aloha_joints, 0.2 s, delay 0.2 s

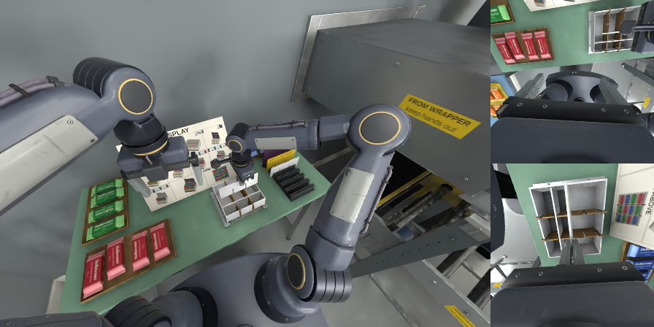R joints 16 32 49 106 -44 71 -48, 410 -109 1000, 0 0 -100, 98 19 0, 2. L joints -37 5 8 92 -15 97 45, 300 82 1211, 0 0 -100, 0 -100 0, 110. Torso joints 522. Base. Camera 48 -21 1533, 63 -18 -75, -27 -96 0
[-0.653, 0.080, 0.139, 1.614, -0.257, 1.700, 0.793, 1.00, 0.272, 0.557, 0.861, 1.854, -0.763, 1.237, -0.833, 0.02, 0.522, 0.000, 0.000, 0.000]

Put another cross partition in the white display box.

[-0.653, 0.079, 0.139, 1.615, -0.256, 1.700, 0.792, 1.00, 0.260, 0.562, 0.859, 1.856, -0.762, 1.233, -0.821, 0.00, 0.522, 0.000, 0.000, 0.000]
